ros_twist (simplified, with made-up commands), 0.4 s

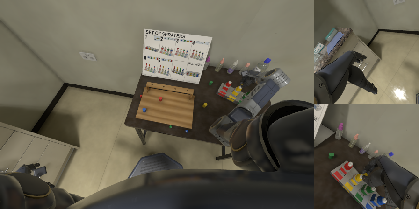R 436 -613 134, 5 -3 -100, 85 -52 6, 4, tips 15 38 124, 24 56 125, 6 58 125, -10 43 56, -22 42 51. L 179 430 164, 0 0 -100, -77 -64 0, 96, tips 15 12 123, 21 -106 124, 4 -106 125, -13 -107 122, -28 -104 102. Base. Camera 95 -15 743, 46 -10 -88, -21 -98 0

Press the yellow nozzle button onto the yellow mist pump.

right_twist: {linear: {x: 0.000, y: -0.001, z: -0.001}, angular: {x: 0.00, y: 0.00, z: 0.00}}
right_gripper: {position: 0.000}
right_thumb: {thumb_x: -0.001, thumb_y: -0.009, thumb_z: 0.003}
right_index: {index_x: 0.002, index_y: 0.005, index_z: 0.001}
right_middle: {middle_x: 0.000, middle_y: 0.003, middle_z: 0.001}
right_ring: {ring_x: 0.000, ring_y: 0.000, ring_z: 0.000}
right_little: {little_x: 0.000, little_y: 0.000, little_z: 0.000}
left_twist: {linear: {x: 0.000, y: 0.000, z: 0.000}, angular: {x: 0.00, y: 0.00, z: 0.00}}
left_gripper: {position: 0.096}
left_thumb: {thumb_x: 0.000, thumb_y: 0.000, thumb_z: 0.000}
left_index: {index_x: 0.000, index_y: 0.000, index_z: 0.000}
left_middle: {middle_x: 0.000, middle_y: 0.000, middle_z: 0.000}
left_ring: {ring_x: 0.000, ring_y: 0.000, ring_z: 0.000}
left_little: {little_x: 0.000, little_y: 0.000, little_z: 0.000}
cmd_vel: {linear: {x: 0.000, y: 0.000}, angular: {z: 0.000}}
